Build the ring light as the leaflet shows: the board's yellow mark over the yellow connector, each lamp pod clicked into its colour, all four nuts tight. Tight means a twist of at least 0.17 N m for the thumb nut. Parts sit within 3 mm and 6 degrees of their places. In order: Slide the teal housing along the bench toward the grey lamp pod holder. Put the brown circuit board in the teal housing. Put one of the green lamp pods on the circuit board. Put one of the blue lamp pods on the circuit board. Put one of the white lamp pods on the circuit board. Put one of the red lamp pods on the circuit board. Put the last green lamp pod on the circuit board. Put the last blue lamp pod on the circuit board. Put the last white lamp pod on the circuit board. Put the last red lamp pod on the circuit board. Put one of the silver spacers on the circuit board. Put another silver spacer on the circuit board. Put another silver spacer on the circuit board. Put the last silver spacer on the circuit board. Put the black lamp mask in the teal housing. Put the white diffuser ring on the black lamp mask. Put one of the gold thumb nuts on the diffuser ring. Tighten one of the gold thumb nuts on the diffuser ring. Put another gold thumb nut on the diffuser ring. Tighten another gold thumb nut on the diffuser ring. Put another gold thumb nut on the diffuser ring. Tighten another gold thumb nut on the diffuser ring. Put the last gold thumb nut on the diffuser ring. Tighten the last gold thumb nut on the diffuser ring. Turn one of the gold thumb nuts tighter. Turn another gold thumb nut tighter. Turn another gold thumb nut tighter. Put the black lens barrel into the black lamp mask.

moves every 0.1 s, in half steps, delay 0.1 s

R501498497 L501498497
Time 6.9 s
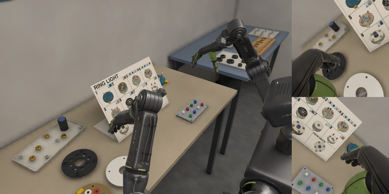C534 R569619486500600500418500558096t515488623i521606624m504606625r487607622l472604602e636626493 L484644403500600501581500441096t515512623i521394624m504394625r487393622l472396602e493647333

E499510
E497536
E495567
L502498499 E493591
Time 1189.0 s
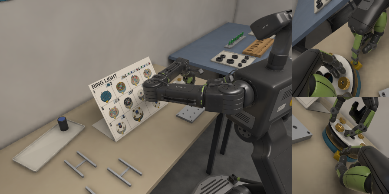C534 R593694543470595512412467535000t533578594i529610621m505540564r490538559l478538555e704648547 L566678539500600501446501416037t515479624i524427626m506428625r490459566l478461559e508630457

hold
Lt500496501i500507500m500505500
hold
Lt500495500i500507499m501505500
Lt500494500i500507500m501505500
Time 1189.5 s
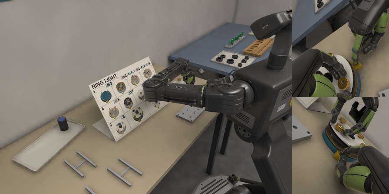C534 R593694543470595512412467535000t533578594i529610621m505540564r490538559l478538555e704648547 L566678539500600500446501416028t515476625i524433626m506432625r490459566l478461559e508630457

Lt500494500i500506500m500505500
Lt500495500i500506500m500505500
Lt500499499i500503499m500501499
Lt501484495i498510497m500507497r500500498l501500499
Lt503469487i497517493m499514493r500500497l501499497
Lt505460480i496522490m499519490
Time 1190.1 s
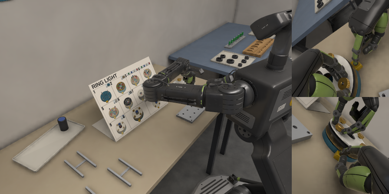C534 R593694543470595512412467535000t533578594i529610621m505540564r490538559l478538555e704648547 L566678539500600500446501416018t516471624i524438626m507437625r490459566l479461559e508630457

Lr500500497l501500497
Lt504462481m499519491r500500497l500500498
Ri500487503 Ll500500498
Li495520492r500500497l500500498
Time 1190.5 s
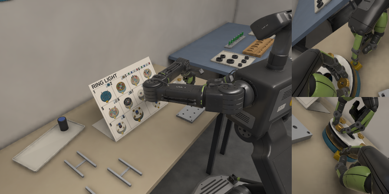C534 R593694543470595512412467535000t533578594i529610621m505540564r490538559l478538555e704648547 L566678539500600500446501416015t516468624i525440625m508437625r490460562l479460555e508630457

hold
Lr500499497l500499498
Ri499486504 Li498523490l500499498
L497498498500504500500
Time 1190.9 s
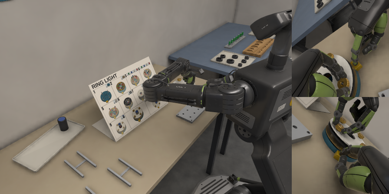C534 R593694543470595512412467535000t533578594i529610621m505540564r490538559l478538555e704648547 L566678539500600500446501416016t516469624i522438626m509437625r490459559l479460553e508630457

L497498498500510500500i496521491r499499498l500499499
Ri499485504 L498498499500514500500i492515493m496521489
L498498499500516500500
Ri499485505 L497498501500516500500
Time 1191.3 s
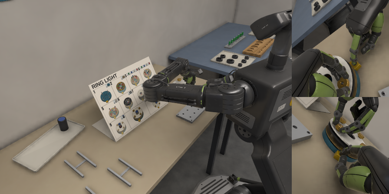C534 R593694543470595512412467535000t533578594i529610621m505540564r490538559l478538555e704648547 L566678539501600500441501419014t516468624i525442625m508437625r490458557l478459551e508631457

L497498501500516500500i496518492m499520490r500499499
L497498501499516502500
Ri500486504 L497498501499516502500
L497496501500516500500
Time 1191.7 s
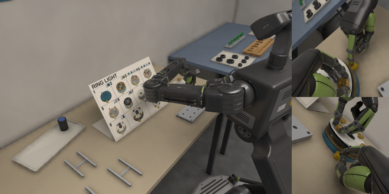C534 R593694543470595513412467535000t533578594i528610622m505540564r490538559l478538555e704648547 L566678538500600500431500427012t518467624i526441625m502439624r490457556l478458551e509631458

L497496501501516498500t501464481i494519491m504517491
L499498502502516501500
L499498502502516501500e503494509
L497498501500514500500t499464482
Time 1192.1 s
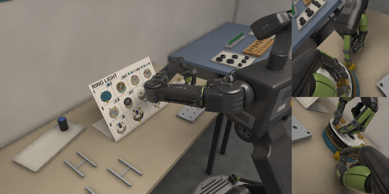C534 R593694543470595513412467535000t533578594i529609622m505540564r490538559l478538555e704648547 L566678538500600500423500436013t519467623i524441625m507437625r490457556l478459551e510632459

L498498499500516500500
L498498499500516500500
L497498501500516500500t496464481
L493496503502516501500i498517493
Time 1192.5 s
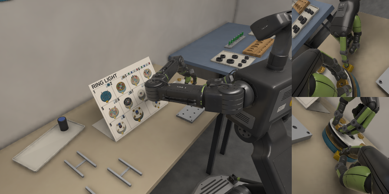C534 R593694543470594513412467535000t533578594i529610622m505540564r490538559l478538555e704649547 L566678538501600500416500445012t520467624i523442624m509438625r490457556l478459551e510632461

L493496503502516501500
L493496503500516500500
L495496504500516500500t495465482i496514494m496520490
Ri500487503 L495496504502516501500
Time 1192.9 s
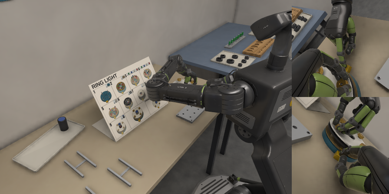C534 R593694543470595513412467536000t533578594i529610622m505540564r490538559l478538555e704649547 L566678538501600499410500456011t521466623i525444624m510437625r490457556l478459551e512633463

L495496504502516501500
L492496505502514501500
L493496507502510501500t493467483i498514494
Ri499485504 L495496511502506501500t500469483i498514494m494520491
